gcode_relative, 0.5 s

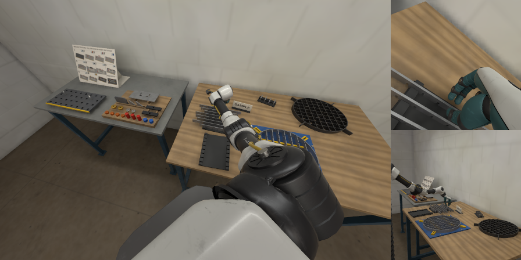R 506 -638 52, 0 1 -100, 59 -81 0, 12, tips 14 33 124, 24 60 125, 7 61 126, -10 40 66, -22 39 59. Base. Head -38 52. Camera 52 -52 698, 48 -38 -79, -62 -79 0

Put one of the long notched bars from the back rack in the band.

G91 G1 X-0.8 Y0.2 Z-14.8 A0.0 B0.0 C0.0 S12.4
